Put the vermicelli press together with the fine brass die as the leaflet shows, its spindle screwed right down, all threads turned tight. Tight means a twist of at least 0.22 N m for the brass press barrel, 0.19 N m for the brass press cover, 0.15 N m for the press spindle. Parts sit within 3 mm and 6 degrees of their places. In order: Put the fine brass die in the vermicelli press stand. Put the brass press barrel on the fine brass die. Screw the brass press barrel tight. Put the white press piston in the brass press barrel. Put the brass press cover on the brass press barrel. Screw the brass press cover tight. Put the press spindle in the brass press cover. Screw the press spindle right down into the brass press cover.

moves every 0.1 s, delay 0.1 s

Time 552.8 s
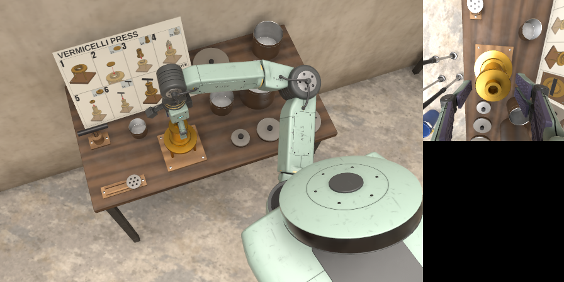C567 R474805392500600500442500581075e560767404

R500500500500439500474
R501500500500438500500e500501500
R500500500500443500500e500502501
R500500500500462500500
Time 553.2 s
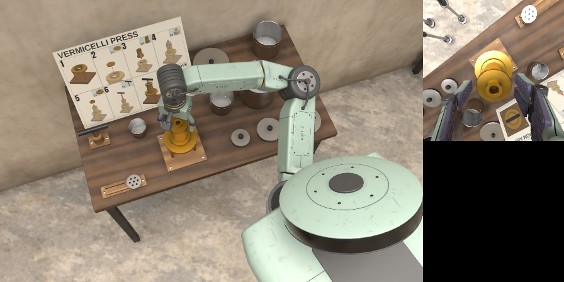C567 R474805392500600500400500506068e560768404

hold
hold
hold
hold
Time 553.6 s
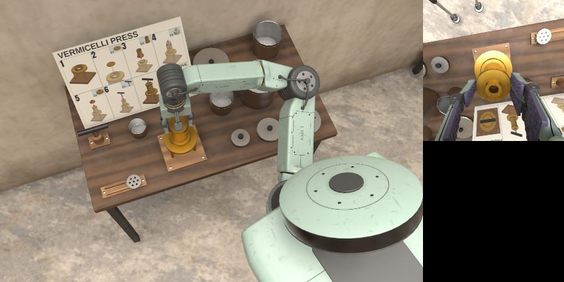C567 R474805391500600500401500483059e560769405

hold
R501501500500525500500
R501501500500550499500
R501501500500562499500
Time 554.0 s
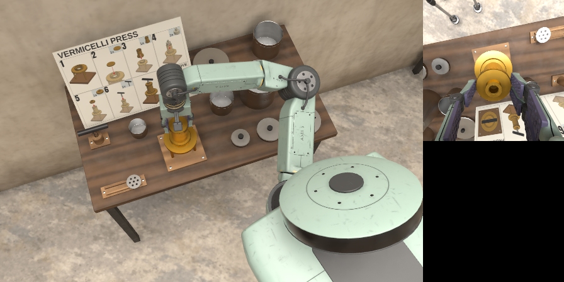C567 R474805391500600500400500505058e561766403

R501501500500564500500
R501501500500563499500e503486493
R501501501500563499500e501493496
R500501500500562499500e500498499
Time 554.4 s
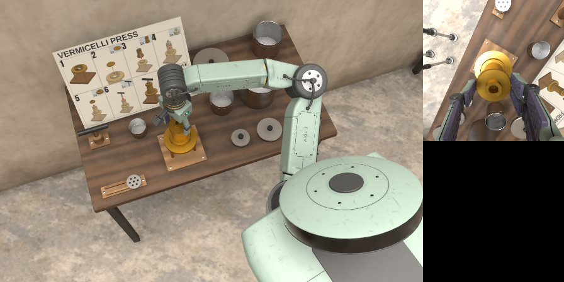C567 R474805391500600500442500582058e563759400

R500501500500563500500e500501501
R500501500500564500500e500501501
R501501501500562500500e500502501
R501501501499562500500e500501500
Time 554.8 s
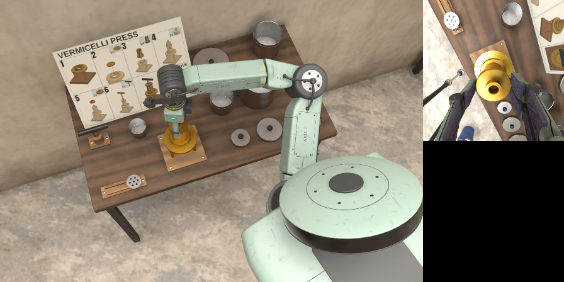C567 R474805391500600500528500596058e563759400

R501501501499563500500e501499499
R501501501500563500500e501501500
R501501501500562500500e502498499
R501501501500563500500e501501501
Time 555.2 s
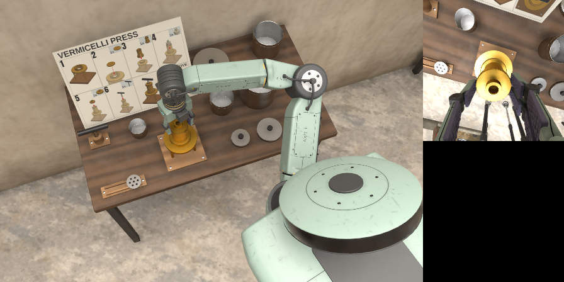C567 R474805391500600500593500538058e563759400

R501501501500562500500e500504502
R501501501500562500500e501501500
R501501501500562500500e502498499
R501501501500562500500e502495497
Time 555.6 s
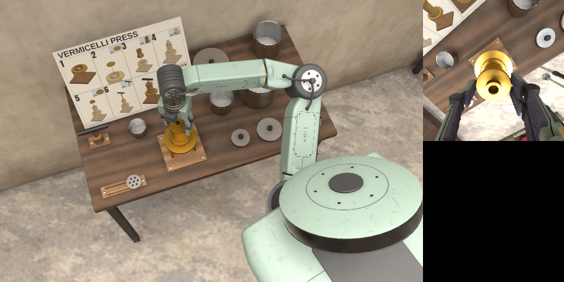C567 R474805391500600500587500451058e563759400

R501501501500558500514
R502500501500537500509
R501500500500514500500
hold
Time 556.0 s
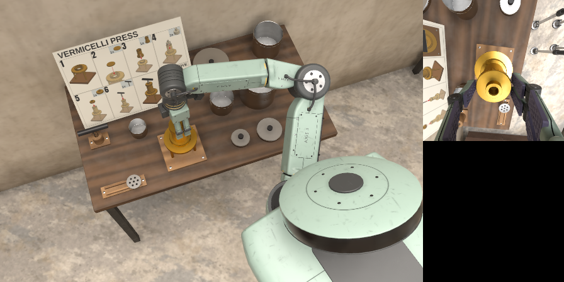C567 R474805391500600500538500408067e564755398

R500500500500496500507
R500500500500475500500e497514508
R500500500500452500500
R499501500500440500500
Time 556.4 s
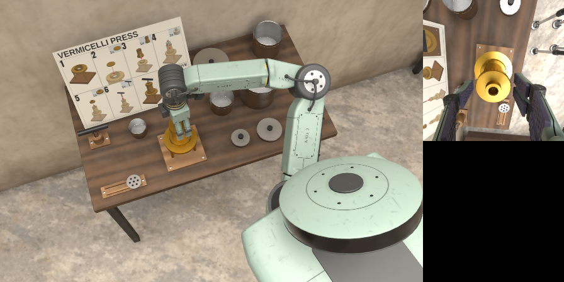C567 R474805391500600500559500419075e563760400

R499501500501438500500
R500500500501438500500
R500500500500438500500e496510504
R500500500500439500500
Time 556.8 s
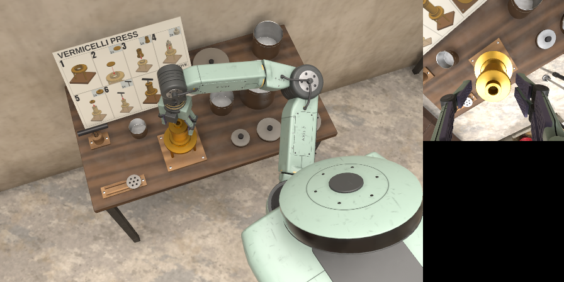C567 R474805392499600500600501495075e561767404

R500500500500439500500e499500500
R500501500500437500500e500497499
R500500500500437500500e500497499
R500500500500437500500e501497499
